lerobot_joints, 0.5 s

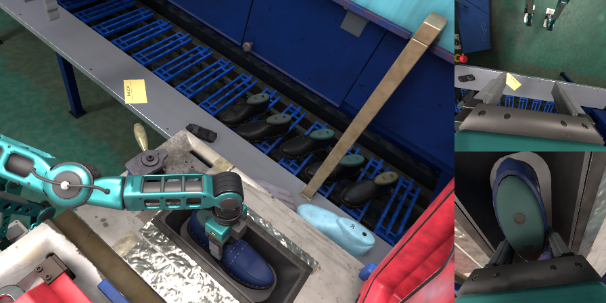R joints 61 69 -30 29 -132 88 -137, 350 -773 101, 0 -20 -98, 100 0 0, 62. L joints 116 2 -79 72 -68 108 -104, 407 -47 353, 0 0 -100, 0 100 0, 94. Torso joints 180. Camera 24 -863 860, 57 27 -78, 61 -77 18
{"right_j1.pos": 60.8, "right_j2.pos": 68.8, "right_j3.pos": -29.6, "right_j4.pos": 29.1, "right_j5.pos": -131.7, "right_j6.pos": 87.7, "right_j7.pos": -137.5, "right_grip.pos": 66, "left_j1.pos": 115.8, "left_j2.pos": 2.3, "left_j3.pos": -79.3, "left_j4.pos": 72.5, "left_j5.pos": -67.9, "left_j6.pos": 107.8, "left_j7.pos": -103.9, "left_grip.pos": 100, "t1.pos": 179.9}

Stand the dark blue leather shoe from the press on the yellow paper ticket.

{"right_j1.pos": 78.4, "right_j2.pos": 68.4, "right_j3.pos": -34.8, "right_j4.pos": 27.8, "right_j5.pos": -140.3, "right_j6.pos": 96.3, "right_j7.pos": -140.2, "right_grip.pos": 56, "left_j1.pos": 115.8, "left_j2.pos": 2.5, "left_j3.pos": -79.2, "left_j4.pos": 72.7, "left_j5.pos": -67.9, "left_j6.pos": 107.7, "left_j7.pos": -103.8, "left_grip.pos": 100, "t1.pos": 180.1}
